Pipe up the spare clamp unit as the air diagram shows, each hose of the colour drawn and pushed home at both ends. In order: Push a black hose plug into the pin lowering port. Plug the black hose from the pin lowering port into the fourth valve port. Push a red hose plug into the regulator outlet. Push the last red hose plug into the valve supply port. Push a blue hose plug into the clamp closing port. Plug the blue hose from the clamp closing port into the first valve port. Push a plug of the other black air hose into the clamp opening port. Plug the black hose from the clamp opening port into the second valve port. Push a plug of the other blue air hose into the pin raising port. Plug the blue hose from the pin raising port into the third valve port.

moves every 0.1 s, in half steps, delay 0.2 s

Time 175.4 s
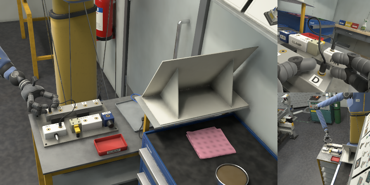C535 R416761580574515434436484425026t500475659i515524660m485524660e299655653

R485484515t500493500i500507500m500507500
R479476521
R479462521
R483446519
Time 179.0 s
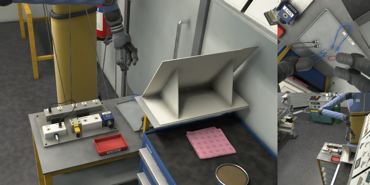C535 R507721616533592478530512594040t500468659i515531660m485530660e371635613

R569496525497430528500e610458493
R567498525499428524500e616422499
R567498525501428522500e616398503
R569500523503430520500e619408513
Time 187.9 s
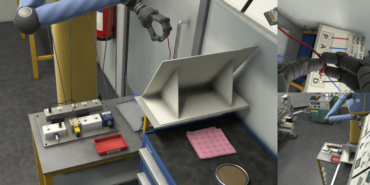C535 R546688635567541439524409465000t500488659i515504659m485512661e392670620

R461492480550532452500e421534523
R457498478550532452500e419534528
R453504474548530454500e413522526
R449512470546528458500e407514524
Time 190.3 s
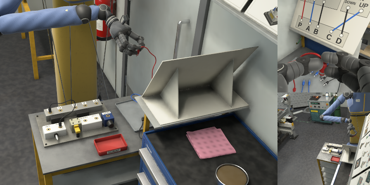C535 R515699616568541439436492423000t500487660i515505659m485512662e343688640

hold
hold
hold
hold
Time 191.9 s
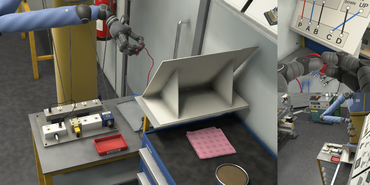C535 R515699616568541439436492423000t500487660i515505659m485512662e343688640

hold
hold
hold
hold
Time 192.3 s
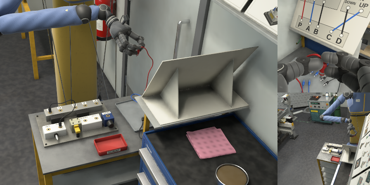C535 R515699616568541439436492423000t500487660i515504659m485512662e343688640

hold
hold
hold
hold
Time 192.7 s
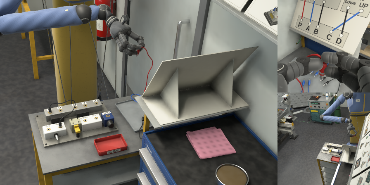C535 R515699616568541439436492423000t500487660i515504659m485512662e343688640

hold
hold
hold
hold
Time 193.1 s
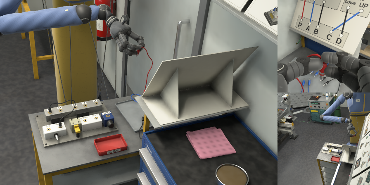C535 R515699616568541439436492423000t500487660i515504659m485512662e343688640

hold
hold
hold
hold
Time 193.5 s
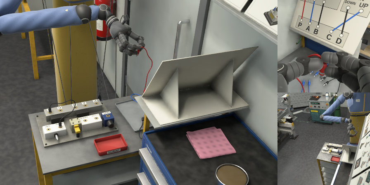C535 R515699616568541439436492423000t500487660i515504659m485512662e343688640

hold
hold
hold
hold
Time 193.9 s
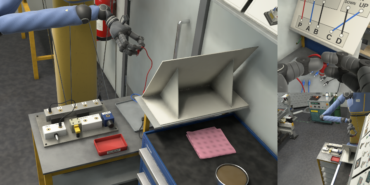C535 R515699616568541439436492423000t500487660i515504659m485512662e343688640

R498500498
R496502492
R491506486
R489508484
R487510483
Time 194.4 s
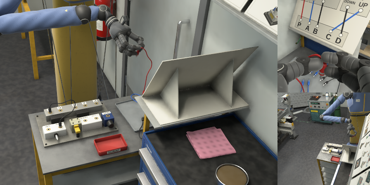C535 R515699615568541439436491423000t500487660i515504659m485512662e343688640

R487512483e476486503
R491516486e478488503
R491520488
R485530483
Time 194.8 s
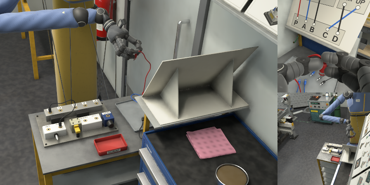C535 R512702611568541439436492423000t500487660i515504659m485512662e339686641

R475544473
R464554466
R460560460498500498500e455488518
R456556452496500494500e453484518
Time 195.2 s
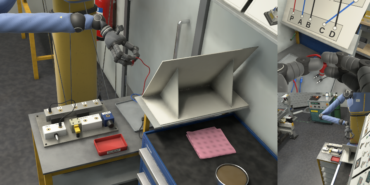C535 R509709606568541439436492423000t500487660i515504659m485512662e335686643

R450548446492500492500t500510493
R445536442487500489500t500512492i500494496m500487493
R443534440483500485500t500514491i500493495m500485492
R445538442481500483500t500515490i500492495m500484492
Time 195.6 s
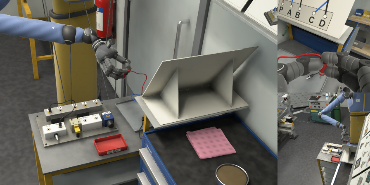C535 R499721595569538438436491423000t500487660i515504659m485512662e325683647

R452548448481500483500t500517489i500491494m500482491e479514525
R464564464481500485500t500518487i500490493m500481490e499534524
R477580477483502487500e513552527
R485584487490502490500
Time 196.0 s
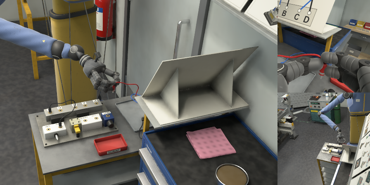C535 R488730583573522436436490424000t500488660i515504659m485512662e318684652

R490576490i500490493
R490564494t500517488i500491494m500482490
R494544496t500518488
R496522500t500515490i500493495m500484492
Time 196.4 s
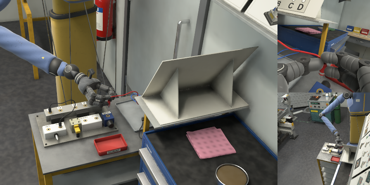C535 R484744578574513434435488425000t500488660i515504659m485512662e321693657

Rt500511493i500495497m500487494
Rt500510494i500497498m500488495
hold
Ri500496497
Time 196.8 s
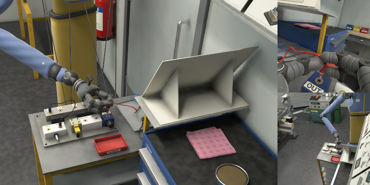C535 R483753577574512434435488425000t500488660i515504659m485512662e322697659

hold
hold
R500502506498500502500
R500506508498500504500
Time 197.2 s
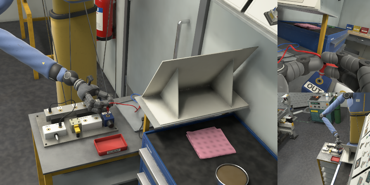C535 R483753577574513434435488425000t500487660i515504660m485512662e322697659

R502508506
R502506500
R504506498
R502506498e506498494
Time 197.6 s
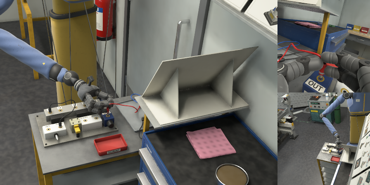C535 R483755578574513434435487425000t500487660i515504659m485512662e323697659

R500506502
R498504504
Rt500511493m500488494
Rt500513492i500494496m500486493
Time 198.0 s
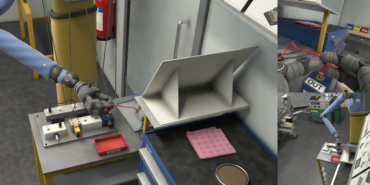C535 R483756577574513434435487425000t500487660i515504660m485512662e324697658

Rt500514490i500493495m500485492
Rt500516489i500491494m500483491
R500502504t500518487i500489492m500481489
R498510504t500519486
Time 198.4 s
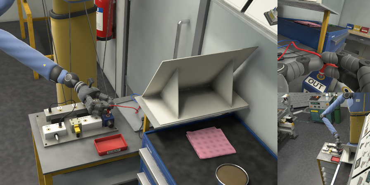C535 R483757577574513434435487425000t500487660i515504659m485512662e324698659

R498518504
R498522506
R498520506
R500520504
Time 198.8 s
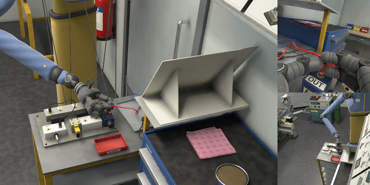C535 R483758577574513434435487425000t500488660i515504659m485512662e324699659

R502518502
R500504504
R498498504
R498496504
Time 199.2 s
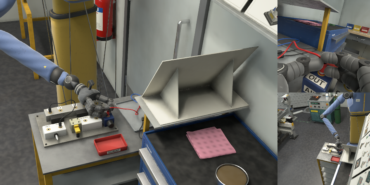C535 R483759577574513434435486425000t500488660i515504659m485512662e325700659

hold
hold
Rt500516488i500492494m500483490
Rt500505493i500503498m500495494
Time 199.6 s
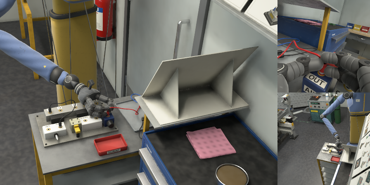C535 R483759577574514434435486425000t500488660i515503659m485512662e324699659

Rt500492499i500515501m500507498
Rt500488499i500519502m500512499
Rt500487500i500518502m500513499
Rt500492500i500509501m500508500
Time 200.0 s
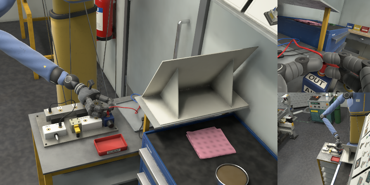C535 R483759577574513434435486425001t500486658i515508658m485513660e324699659

R502496502t500498500m500502500
hold
hold
R500496504
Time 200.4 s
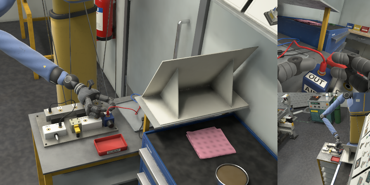C535 R483759577574513434435487425027t500474658i515524660m485524660e324699659

R496494506
R490492510
R487486515t500493500i500507500m500507500
R481474521
R479460521
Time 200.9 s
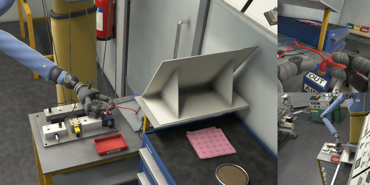C535 R483759578574513434435487425026t500475659i515524660m485523660e323699660

R483448519e470462491
R491442514496498504500
R505446512493496512500
R513444511485494525500
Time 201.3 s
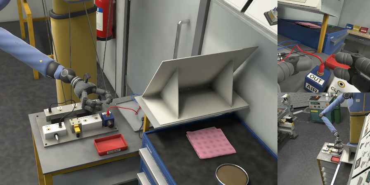C535 R478751582574514434435486425039t500468659i515530660m485530660e318693659

R521436515478490537500
R521440517470486549500
R523452519464482558500e498442464
R521466517463480560500e502446464
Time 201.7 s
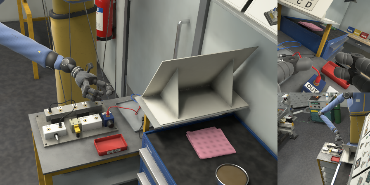C535 R480742583574518435440473425040t500468659i515531660m485530660e315685655

R523474517465476560500
R523480517465472560500
R525480519465470560500
R525484519466468558500
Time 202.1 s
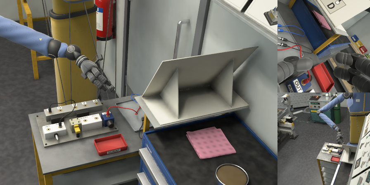C535 R485733587571533438474430433040t500468659i515531660m485530660e316675648

R525486519466466558500
R525490519468464555500e530468465
R527490521470462555500e536468462
R527490519470460555500e542472462
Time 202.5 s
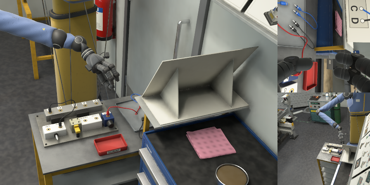C535 R489731590567547443521414454040t500468659i515531660m485530660e320669642

R527494519470456553500
R527494519472454551500
R527494519474454551500
R527494519474452549500
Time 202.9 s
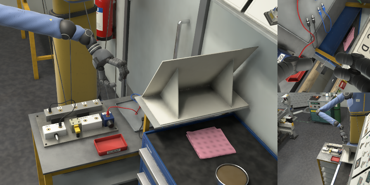C535 R495730594562560449563424487040t500468659i515531660m485530660e329664635

R527498519476448549500
R527498519478446547500e572474463
R527498519480446545500e572472463
R527500519480444545500e575472465
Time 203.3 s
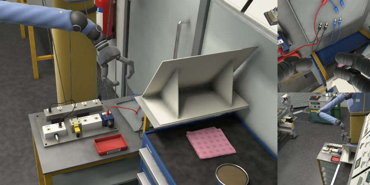C535 R499730597556570456583448522040t500468659i515531660m485530660e341661627

R527502519482442543500
R529502519484442541500
R527504519486440539500
R527506517486438537500
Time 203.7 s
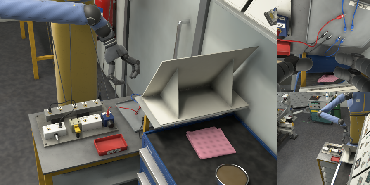C535 R505731601546582466574486566040t500468659i515531660m485530660e356655620

R525510517487436535500
R525512517489436532500
R523512515489434532500
R521516515491432530500e568476487
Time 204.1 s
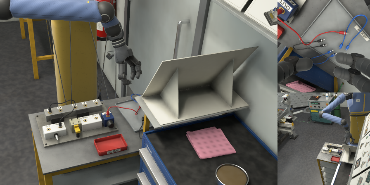C535 R510733604537590476537510592040t500468659i515531660m485530660e371652616

R521518515495432528500e565458485
R519518513497432526500e570452487
R517518511499432524500e568460491
R515522511499428522500e566450491
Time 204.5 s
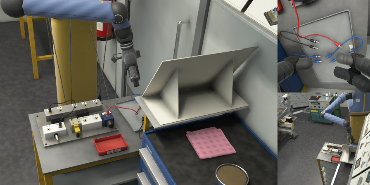C535 R514737607526596486485518597040t500468659i515531660m485530660e385646613

R513526511501428520500e568458495
R512532509505430518500e568482501
R512542509507430516500e566500505
R510558510507438512500
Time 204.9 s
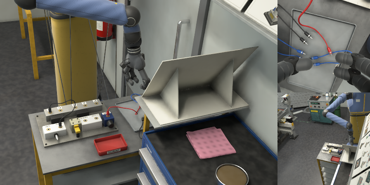C535 R517743609515599496436512576040t500468659i515531660m485530660e399636611

R510568510504452508500
R510574510502470506500
R508572510
R506556510500498500500
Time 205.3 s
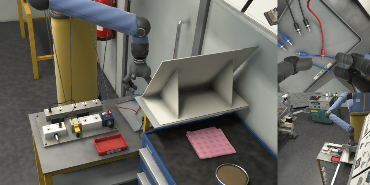C535 R519755610505600506409502541040t500468659i515531660m485530660e412638613

R502536508
R500518506
hold
hold
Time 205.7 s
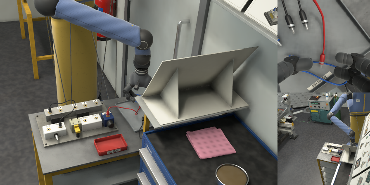C535 R520767612503600507407500536040t500468659i515531660m485530660e417644615

hold
R502510500t500507500i500495500m500495500
R504522496498498500500
R504528498i500495500m500495500
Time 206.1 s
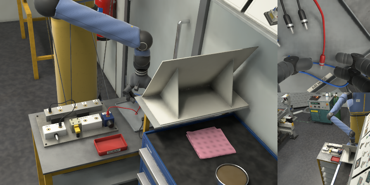C535 R521768612503600506407501536039t500468659i515531660m485530660e417645615

R502524500i500495500m500495500
R502522502t500501500i500495500m500496500
R502518504t500502500m500497500
R500510504t500499500i500499500m500499500
